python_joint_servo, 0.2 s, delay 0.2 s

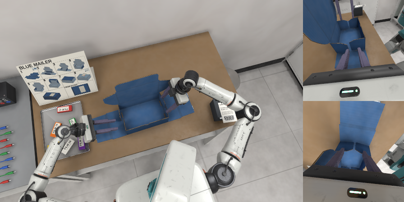R joints 85 52 -73 101 -77 86 -41, 465 -174 85, 2 37 -93, -100 0 -2, 75. L joints 63 62 -70 101 -48 58 -72, 446 123 58, 0 -86 -51, -100 1 -1, 34. Torso joints 305. Base. Camera 97 40 1181, 35 -12 -93, -31 -95 1
right.servo_j([1.477, 0.916, -1.276, 1.771, -1.349, 1.497, -0.711])
right.gripper.move(0.075)
left.servo_j([1.096, 1.089, -1.216, 1.760, -0.843, 1.018, -1.249])
left.gripper.move(0.034)
torso.move(0.305)
base.move(0.000, 0.000, 0.000)

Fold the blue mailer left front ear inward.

right.servo_j([1.453, 0.898, -1.307, 1.756, -1.378, 1.492, -0.715])
right.gripper.move(0.077)
left.servo_j([1.317, 0.990, -1.272, 1.618, -1.010, 1.351, -1.387])
left.gripper.move(0.068)
torso.move(0.303)
